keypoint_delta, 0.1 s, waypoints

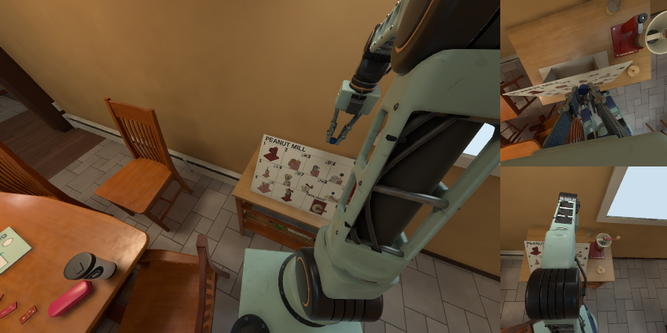R 302 406 449, 0 100 0, 92 0 -39, 21. Base. Head 5 52. Camera 763, 0 79 62, 100 0 0

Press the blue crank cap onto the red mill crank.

R540500495508501496492501503 B500500500 E502500
